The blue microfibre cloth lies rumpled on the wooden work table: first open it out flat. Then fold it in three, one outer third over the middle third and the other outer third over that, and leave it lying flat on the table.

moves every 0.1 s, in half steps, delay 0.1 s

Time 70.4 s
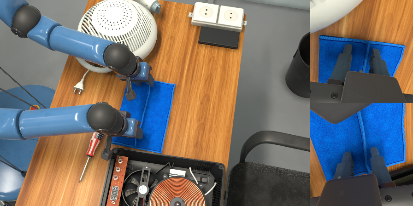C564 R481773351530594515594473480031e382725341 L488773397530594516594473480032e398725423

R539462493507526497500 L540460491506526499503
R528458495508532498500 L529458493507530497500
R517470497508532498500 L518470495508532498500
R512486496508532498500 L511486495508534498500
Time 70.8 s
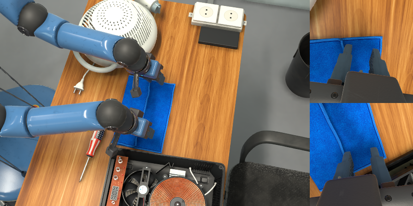C564 R489765350534593514588474459031e389720341 L497765396534593514588474460035e405720421

R509498497508534498500 L508496496508534498497
R509500497508534498500 L507500497510534500500
R507500497509532497500 L507500497508534498500
R507498497509532497500 L505500496508532498507
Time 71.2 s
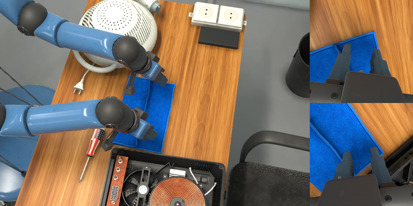C564 R491765349538592511574477437031e389720341 L498764395537592511574478437033e404720422

R506500499508534498500 L505500496508532498500
R507500497508534498500 L505500496508534498500
R507500497508532498500 L507500497508534498500
R505500496508532498500 L508502496509532501500
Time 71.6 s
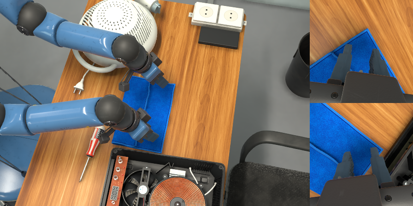C564 R492765348542590506552482417031e388721342 L500765394541591506552482417032e404721423

R505500496508534498500 L506500495509532501500
R505500496509534497500 L505498496508532498500
R507500497509532497500 L505500496508532498500
R507500497508532498500 L506500495508534498500
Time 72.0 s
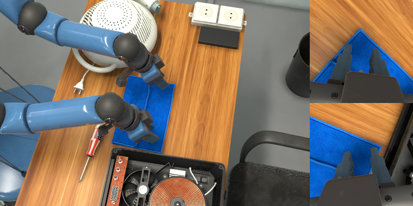C564 R494765348544590502531487406031e388721343 L501765393542591503533488406032e404721423

R507500497510532500500 L506500495508534498500
R505500496508532498500 L506502495508532498500
R505498496508534498500 L506500495508532498500
R505498496508532498500 L506498495507532500500
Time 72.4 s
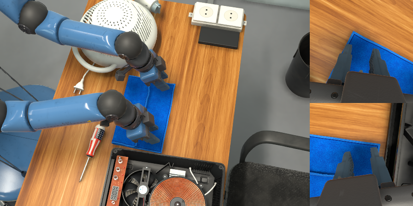C564 R495765347545589497507493400031e389720344 L503765392543590498507494400032e404721424

R505500496508528498500 L503500495507528500500
R504502498506524499500 L502500497506524499500
R504500498506518499500 L502500497504518501500
R501498498503512499500 L503500499503512499500
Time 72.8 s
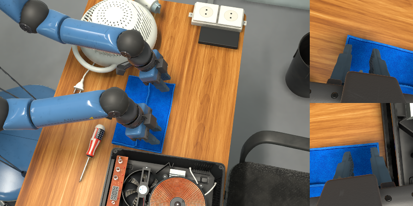C564 R496765346545589493486499401031e390719345 L504765391542590493487499401032e405721425

hold
R500500500 L500500500500502500500
hold
hold
R506506499 L507508497
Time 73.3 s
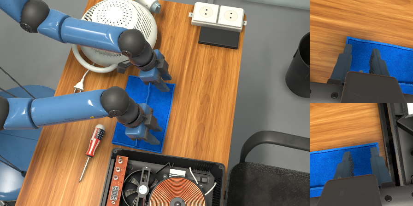C564 R496765346544589492482500402031e391718345 L504765391542591493482500402032e406720425

R509516497 L512518496
R516528494 L518528495
R521536495501502498500 L522536493
R519534494 L522534493
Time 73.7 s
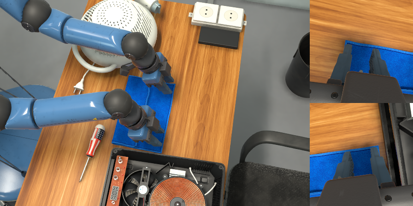C564 R499769345544589492482500402031e393717345 L507769390542591493483500402032e408718424

R513526495 L518526495
R509518497 L512514496
R506510499 L505508496
L502504497
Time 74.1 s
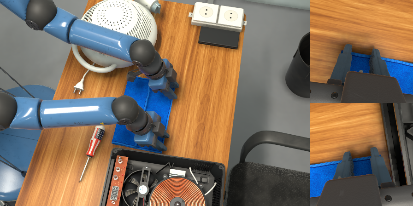C564 R502775344545589492481500402031e397713344 L511775389542591493483500402032e412714422

R500502500 L500502500500502500497
L500502500500502500490
R500502500 L500502500500500500490
L500500500500500500505
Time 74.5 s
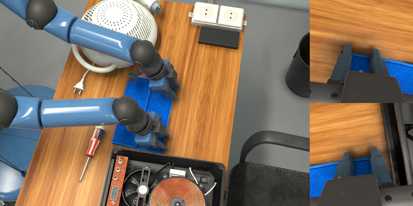C564 R502776344545589492481500402031e397712344 L511776389542590492482500402027e413713422

hold
hold
hold
L500502500
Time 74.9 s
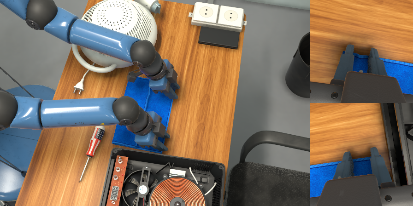C564 R502776344545589492481500402031e397712344 L511776389542590492482500402031e413713422

R500504500 L500504500
L503504499
R500506500
hold
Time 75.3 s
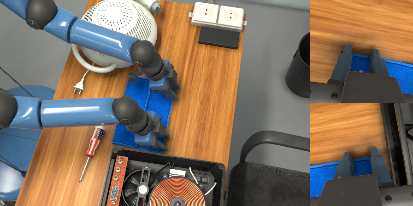C564 R502776344545589492481500402031e397712344 L511776388542590492482500402032e413713422

L500506500
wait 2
R502506501501500503490 L501506498502500501490
R502506504501500503490 L501506496502500501490
R503506507500500500490 L500506493500500500490
R503508509 L498506492
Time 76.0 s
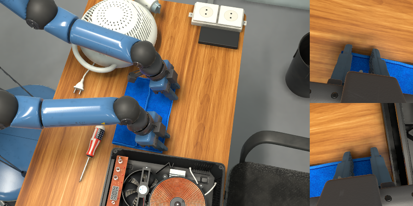C564 R503776345545589492481500402024e398711345 L511776388542590493482501402032e413713422

R502508508500500500490 L498508492
R502508508502500501490 L498508492500500500490
R500508507502500501490 L498508492499500502490
R499508504499500502491 L499508497501500503494
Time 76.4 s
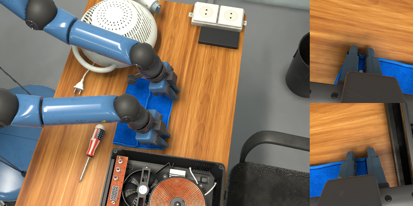C564 R503776346545589492481500402017e398711345 L511776386543590492482500402012e413712421

R499508502499500502494 L500508500502500501494
hold
hold
hold
